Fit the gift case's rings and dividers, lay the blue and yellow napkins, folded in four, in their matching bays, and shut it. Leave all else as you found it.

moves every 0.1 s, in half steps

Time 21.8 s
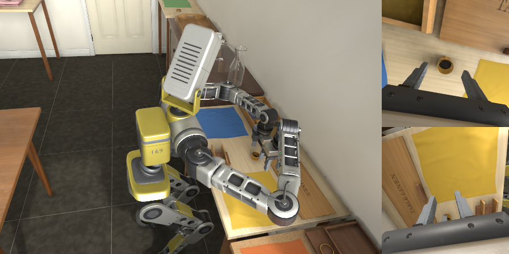C541 R591702421500600500402500480040e575667354 L591726468500600500522500402074e552681528

L499542501
L499536501500500500489
L500524500
L499512499
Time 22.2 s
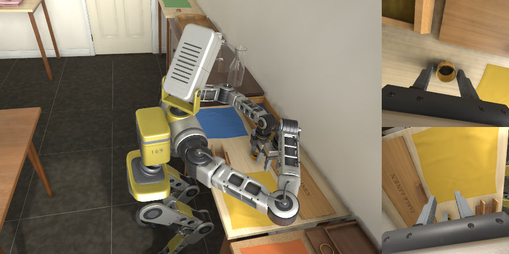C541 R591702421500600500402500480040e575667354 L590734468500600500522500402052e552685528

L499504499
hold
hold
L500500500500500500477
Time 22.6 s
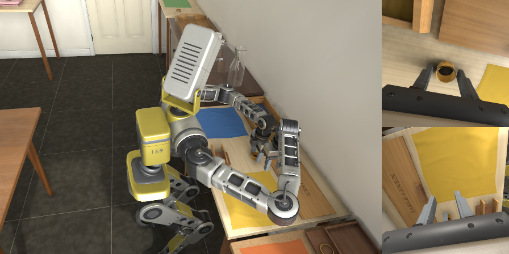C541 R591702421500600500402500480040e575667354 L590734468500600500522500402047e552686528

hold
hold
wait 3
L500464500
L503430506
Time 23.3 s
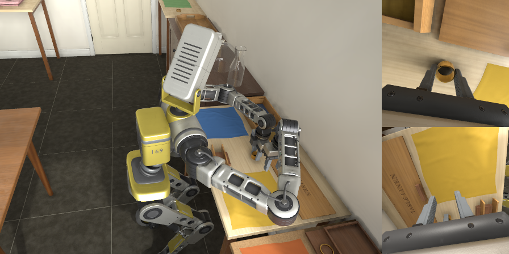C541 R591702421500600500402500480040e575667354 L590732468500600500522500402037e552684528

L508420530
L512434559
L515460583
L517486594e474486558
